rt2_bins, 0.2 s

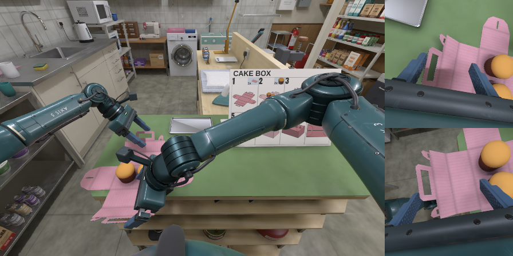R 321 113 951, 8 58 -81, 100 -6 5, 110. L 563 124 948, -7 -59 -81, -100 6 4, 80. Base. Head -6 39. Camera 114 -9 1342, 77 -8 -64, -11 -99 0

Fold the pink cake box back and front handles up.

0 132 127 135 149 127 129 1 123 129 135 107 129 128 70 128 128 128 128 128
